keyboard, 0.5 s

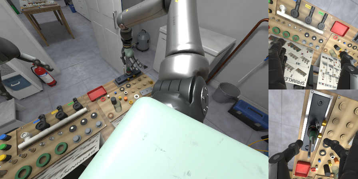R -47 487 633, 0 100 0, 84 0 -54, 49, tips 0 -34 145, 23 99 132, 0 32 147, -23 98 133. L -387 259 250, 0 100 0, 54 0 84, 126, tips 0 76 145, 23 -74 147, 0 -74 147, -23 -74 147. Camera 622, 0 79 62, 100 0 0

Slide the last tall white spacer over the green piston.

R> r26 w1 index 0 1 -1
